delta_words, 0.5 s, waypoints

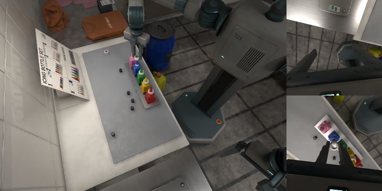R -24 690 652, 0 100 0, 88 0 -47, 31. L 342 579 40, 0 100 0, -69 0 73, 128. Base. Camera 876, 2 87 49, 100 -2 0

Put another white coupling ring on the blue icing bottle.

R left 1 down 36 away 2 close 4 L right 1 tipaway 0 B500500500
